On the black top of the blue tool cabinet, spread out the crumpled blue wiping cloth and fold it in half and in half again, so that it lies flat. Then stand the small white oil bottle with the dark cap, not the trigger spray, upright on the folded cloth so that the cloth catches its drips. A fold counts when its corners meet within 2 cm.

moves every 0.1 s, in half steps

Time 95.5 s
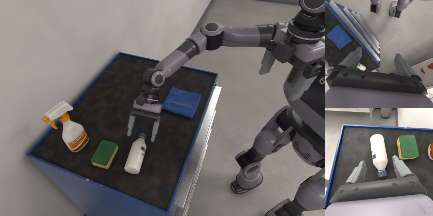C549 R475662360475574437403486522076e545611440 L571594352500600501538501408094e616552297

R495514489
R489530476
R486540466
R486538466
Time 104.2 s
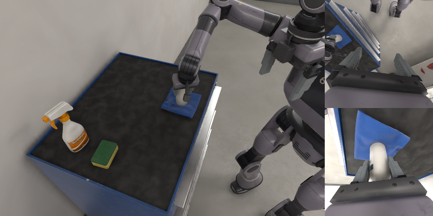C549 R517663419495592538401500487053e553590458 L571594352500600501538501408094e616552297

R500504500498500499500
hold
hold
R502496499
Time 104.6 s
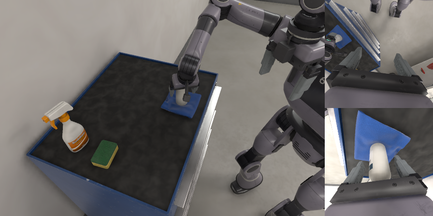C549 R517664419495593537401500487086e553590458 L571594352500600501538501408094e616552297

R502480491
R501460483
R502446479
R502438477
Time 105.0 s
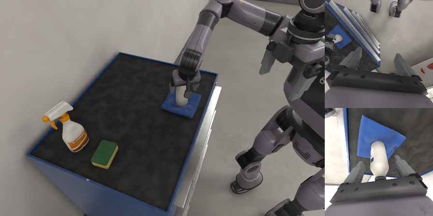C549 R517655416495593537401500487086e553587457 L571594352500600501538501408094e616552297

R503436474
R504436472e502466479
R505434467
R507430465
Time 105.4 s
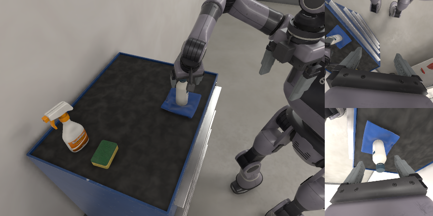C549 R518641409495593537401500487086e553581453 L571594352500600501538501408094e616552297

R509428458
R512428455
R512442461
R508458471
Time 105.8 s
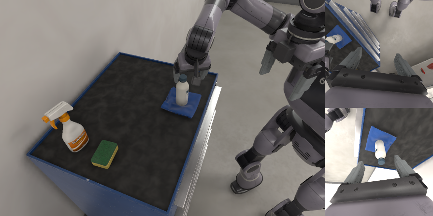C549 R521627401495593537401500487086e553575447 L571594352500600501538501408094e616552297

R504476484
hold
hold
hold
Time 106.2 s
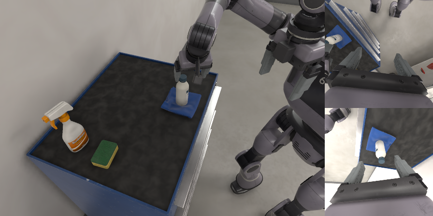C549 R521625399495593537401500487086e554574445 L571594352500600501538501408094e616552297

hold
hold
hold
hold
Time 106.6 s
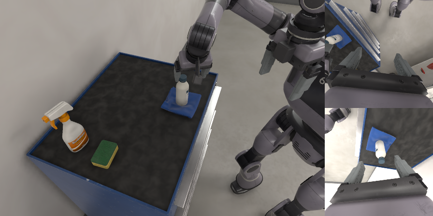C549 R521625400495593537401500487086e554574445 L571594352500600501538501408094e616552297

hold
hold
hold
hold
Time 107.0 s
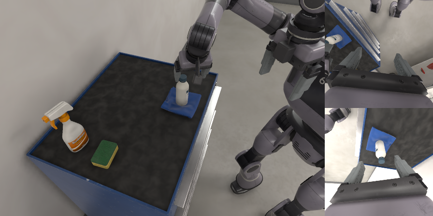C549 R521625400495593537401500487086e554574445 L571594352500600501538501408094e616552297

done
